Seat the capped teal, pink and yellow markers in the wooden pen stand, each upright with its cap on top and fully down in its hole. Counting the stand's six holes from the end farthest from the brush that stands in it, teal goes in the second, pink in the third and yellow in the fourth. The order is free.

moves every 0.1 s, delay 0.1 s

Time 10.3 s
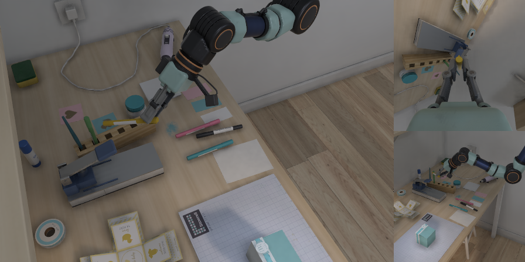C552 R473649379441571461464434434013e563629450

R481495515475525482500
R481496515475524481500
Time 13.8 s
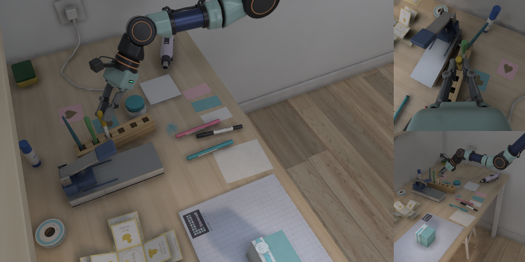C552 R440671398456570444421500562013e538619454

hold
hold
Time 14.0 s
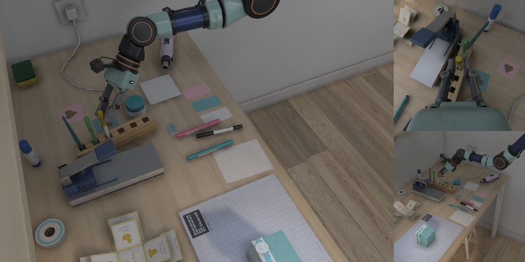C552 R440672398456570444421500562022e538619454

hold
hold
R503494504
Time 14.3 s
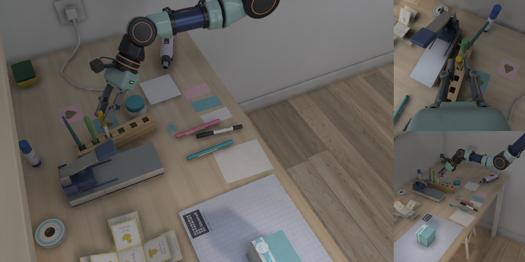C552 R440672398456570444421500562021e538619454

R509489509
R518488513502498502500
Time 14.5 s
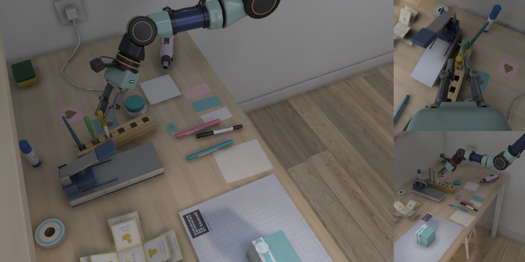C552 R441671399456570444421500562021e539620455

R527488514505495505500
R535493512510488510500
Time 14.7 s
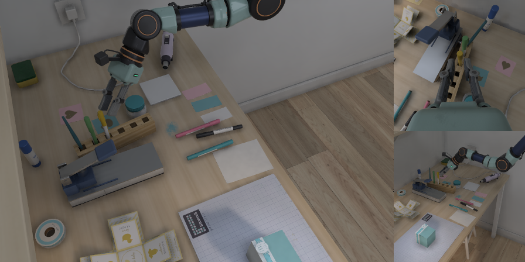C552 R444668402456570444421498561021e543623456

R538498509516481516500
R534502505519478520500
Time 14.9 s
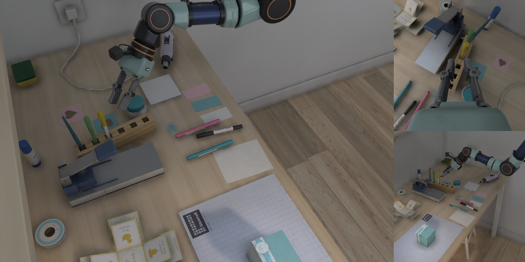C552 R452666405455571446416488554021e551627459

R530503504521476521504
R528504505522475520500
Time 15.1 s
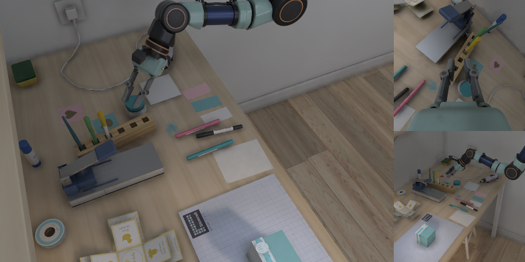C552 R460666406453572449412468536021e559630461

R527504505522475520500
R527505504522475520500
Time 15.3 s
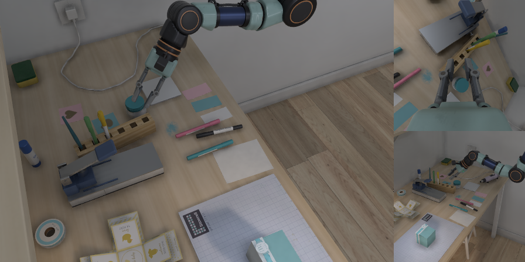C552 R466667407451573452414450513025e566631462

R528505504523475519500
R527505505524474519500
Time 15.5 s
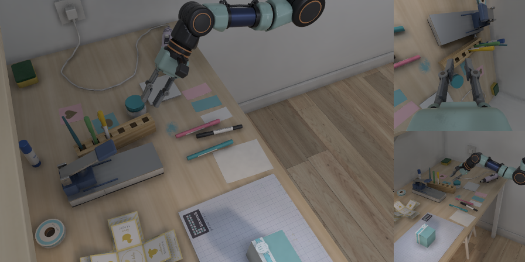C552 R472668408449573454423438488025e572633464

R527505505523474518500
R527506504524474517500
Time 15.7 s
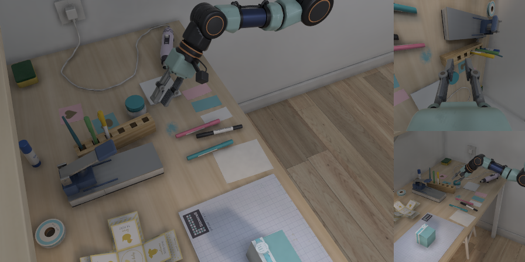C552 R478669409447573458437432462025e578633466

R526507504524475517500
R526507504524475517500
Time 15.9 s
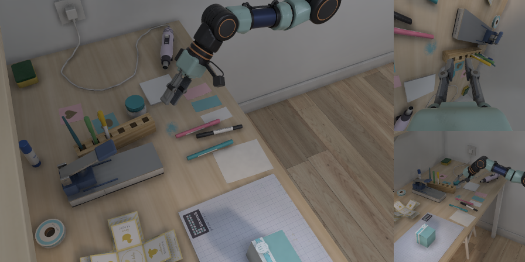C552 R484670410445574460456434439025e584633469

R527508505524475516500
R527508505525475515500
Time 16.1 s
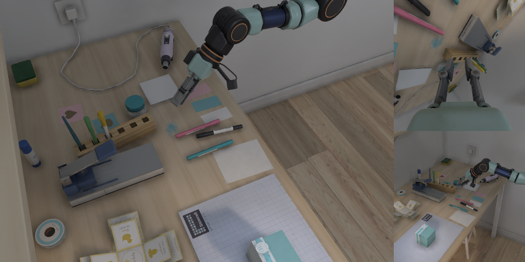C552 R490672411443573463478443421025e589633472

R526509506525475514500
R529512506525475514500
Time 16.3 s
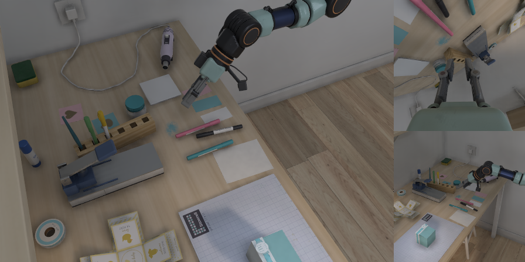C552 R496673412441573466500458409025e593633475

R531516506523478513500
R530522506518484509500
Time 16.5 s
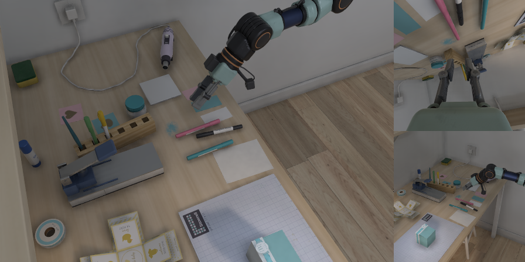C552 R502676414439573469522478405025e597632480

R526525506512489506500
R516522504505494503500
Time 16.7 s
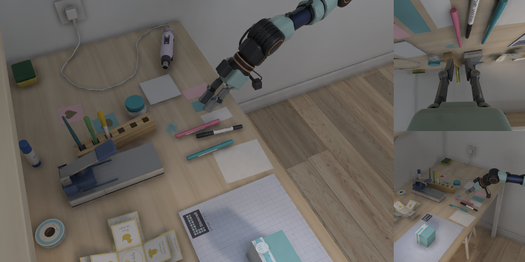C552 R509681415437573472536495407025e600630485

R508519502
R502511500500500499500
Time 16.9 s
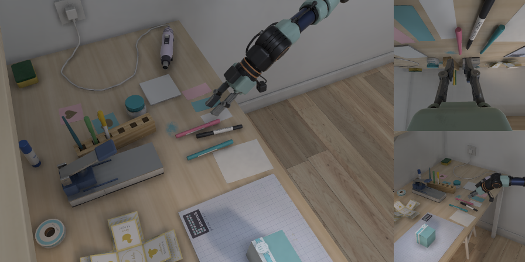C552 R513686416437572472541500409025e601630488

hold
hold
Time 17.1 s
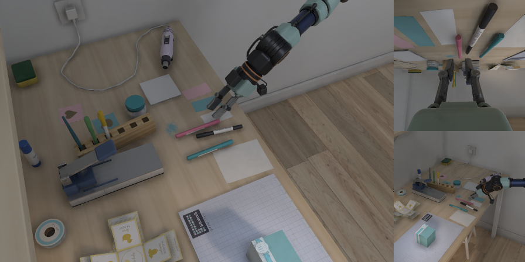C552 R513688416437572472541500409025e601630488

hold
hold
hold
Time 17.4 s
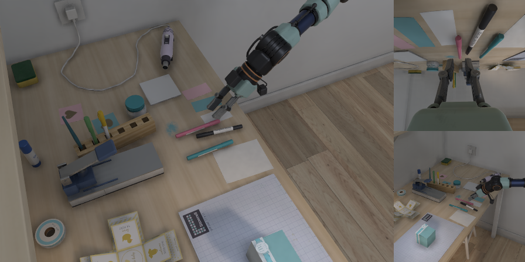C552 R514688416437573472541500409025e601630488

hold
R500507499
R499514499
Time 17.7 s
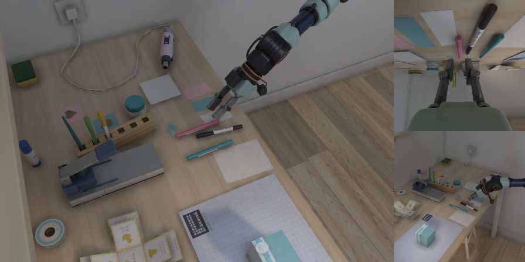C552 R513689416437573472541500409025e601630488

R499518500
R500520501
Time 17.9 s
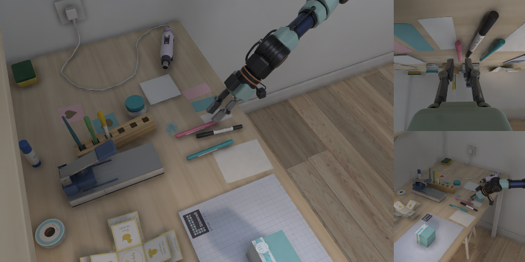C552 R513692416437572472541500409025e600630487

R501518501
R500513500
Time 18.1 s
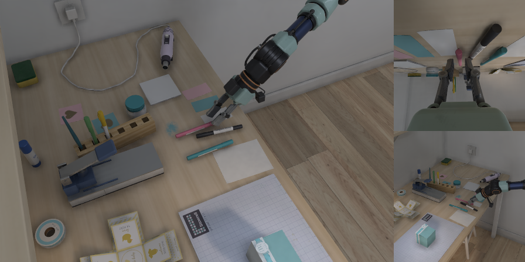C552 R513697416437573472541500409025e600630486

R500507499
hold
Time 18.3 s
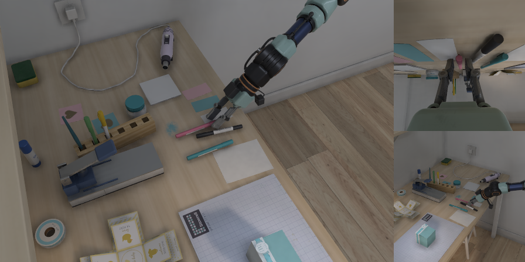C552 R513699416437573472541500409025e599631485

hold
R501500501500500500475
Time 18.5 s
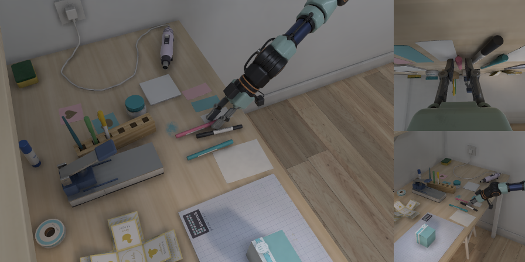C552 R513699416437572472541500409025e599631485

hold
R500500500
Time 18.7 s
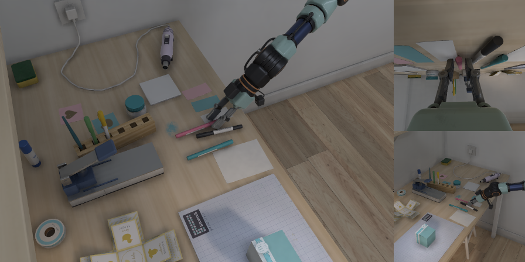C552 R513700416437573472541500409023e599631485

hold
hold
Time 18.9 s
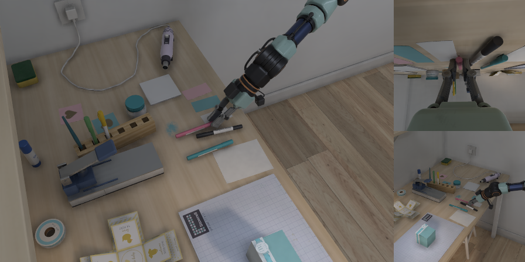C552 R513700416437572472541500409013e599631485

hold
hold
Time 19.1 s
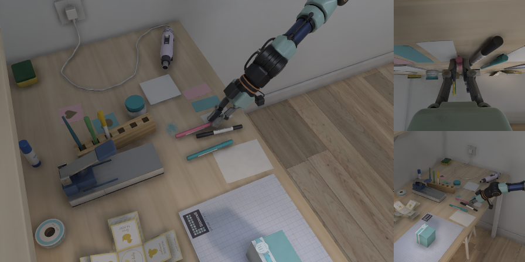C552 R513700416437572472541500409013e599631485

hold
R500492500
R500482500
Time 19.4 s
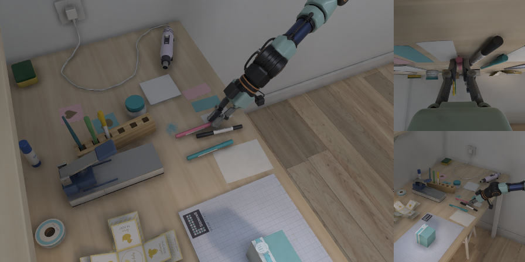C552 R513699416437572472541500409013e599631485

R500471500
R499465500
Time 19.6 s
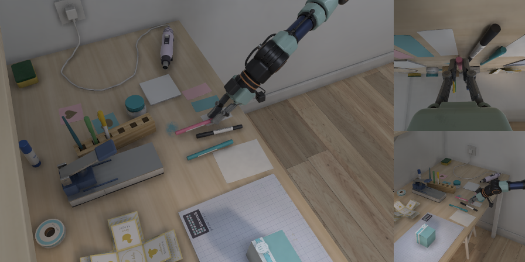C552 R513694416437573472541500409013e600630486

R500469500
R499478500
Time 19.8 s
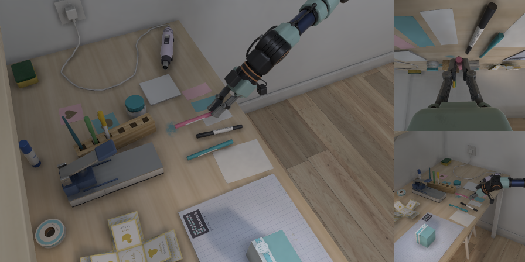C552 R513686416437573472541500409013e601630487

R499490500
R500497500
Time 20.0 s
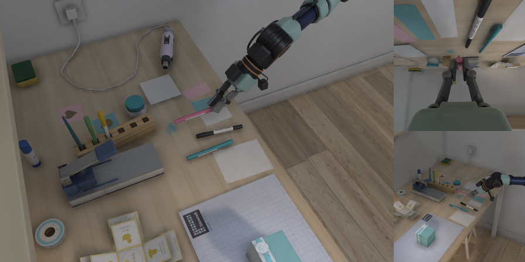C552 R513682416437573472541500409013e602629488

hold
R500500500
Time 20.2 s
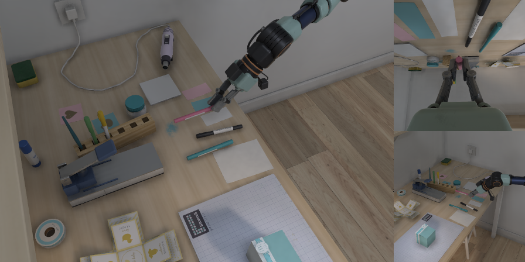C552 R513682416437572472541500409013e602629488

R499499500
R495493499499500500500
R490487497497502499500
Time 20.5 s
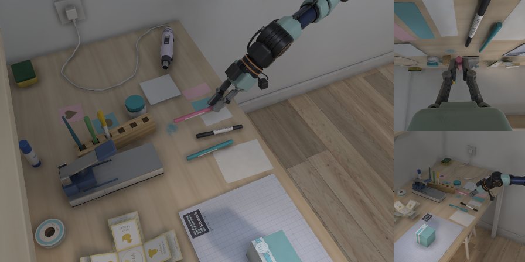C552 R513682416437572472541500409013e602629488

R483481495493507497500
R476476494487512494500
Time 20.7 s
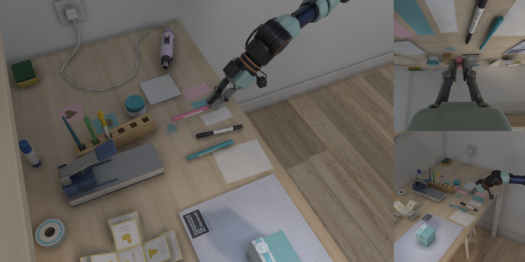C552 R511679416437572471540498408013e601630487

R474475494480518490500
R474476494475524488500
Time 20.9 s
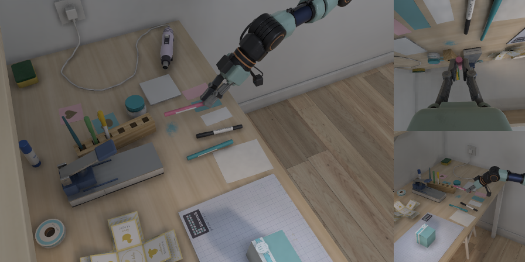C552 R506674414438572470531487406013e600631483

R475479495474526486500
R476480495473526485500
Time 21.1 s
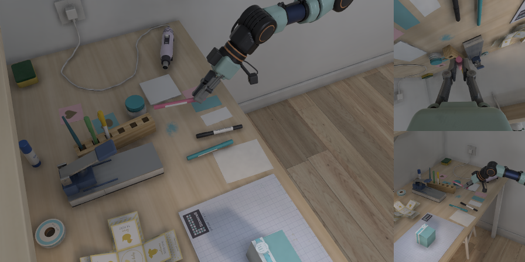C552 R501669413439572467512468406013e597632479

R477482496474526484500
R476482497474526483500
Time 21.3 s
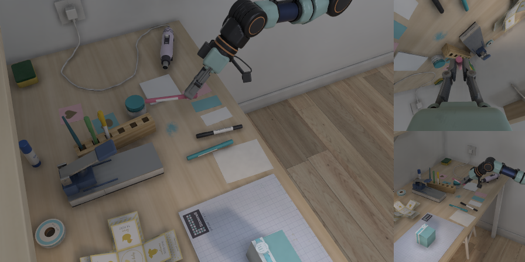C552 R495664412441572464489449415013e593633475

R475483497474525483500
R476483497474526482500
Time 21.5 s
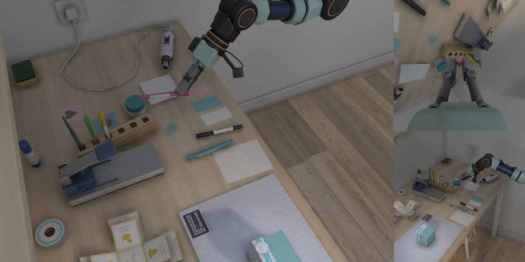C552 R490660411443572461466436431013e588633471

R476484497476526481500
R474484498475526480500
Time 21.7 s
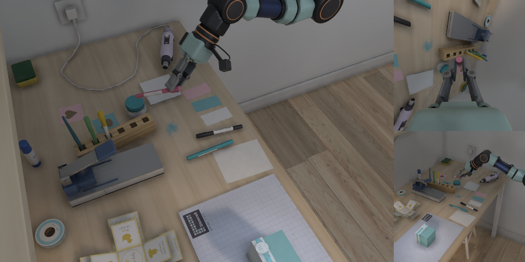C552 R485657411445572457445430454013e583633469

R474485499476526480500
R474487499477526479500
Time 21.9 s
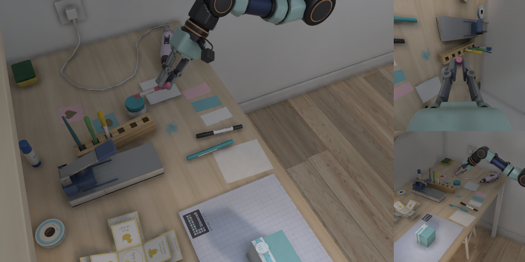C552 R479653410447572454428434480013e577633466

R472488498477526478500
R471490498477525478500
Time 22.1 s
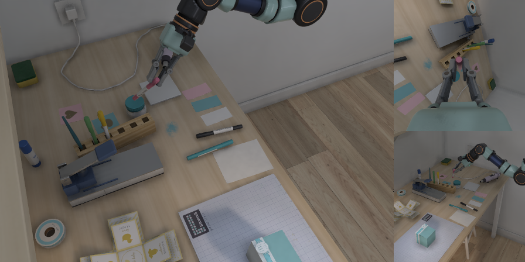C552 R473650410450572452416446507013e570632464

R468494497478525478500
R466499496480523479500
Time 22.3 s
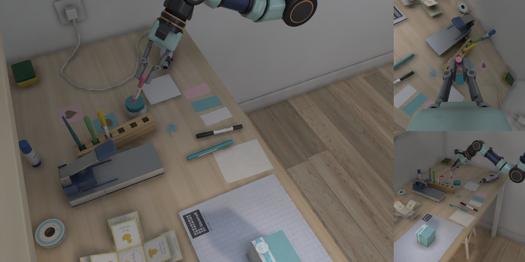C552 R466648409452571449412464532013e563631462

R466509492485519483500
R469518489490513488500
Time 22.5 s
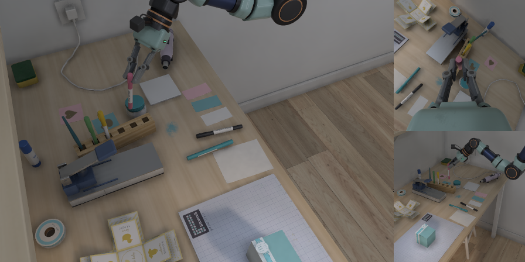C552 R459648408455571446415485551013e556629461

R478519488495507494500
R488515491
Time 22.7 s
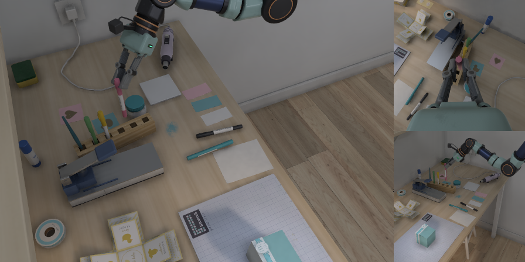C552 R452652406457571445420498560013e549626459

R496509495
R499504498500500501500
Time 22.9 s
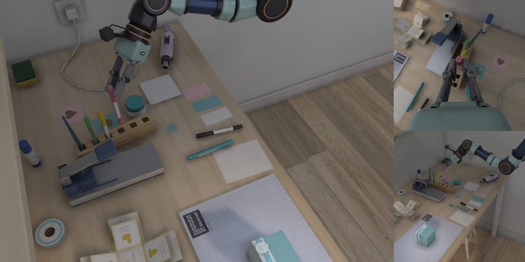C552 R449655404457571444421500562013e547625458

hold
hold
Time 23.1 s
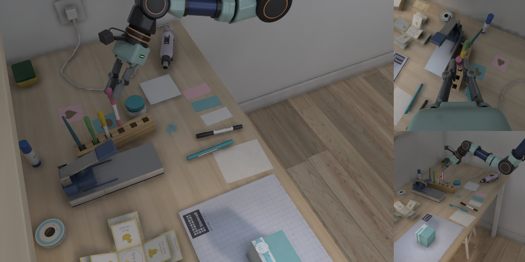C552 R448656403456571445422500562013e547625458

hold
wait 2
R500505500
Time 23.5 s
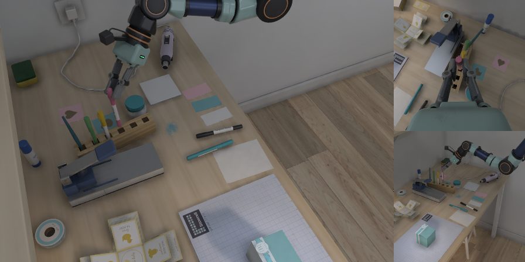C552 R448656403456571444422500562013e547625458

R500510501
R500514501
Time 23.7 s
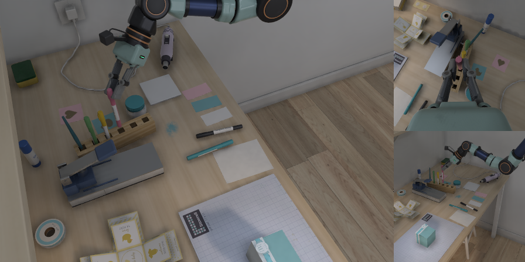C552 R448657403456571444421500562013e547625458

R500515500
R501517500
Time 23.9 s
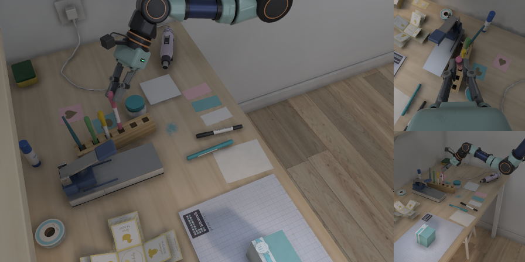C552 R448660403456571444421500562013e547625458

R501518500
R500518500
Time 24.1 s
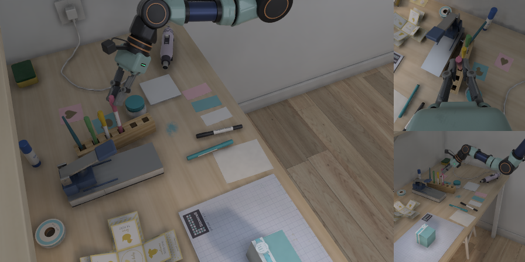C552 R448663403456571444421500562013e547625458

R500516500
R500513500
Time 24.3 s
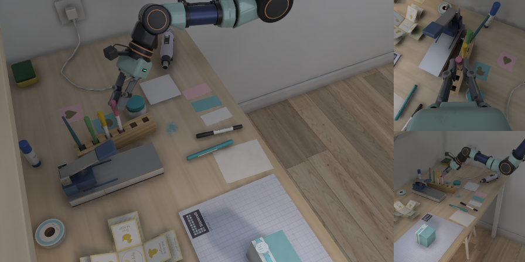C552 R448667403456571444421500562013e547625458

R500509500
R500504500
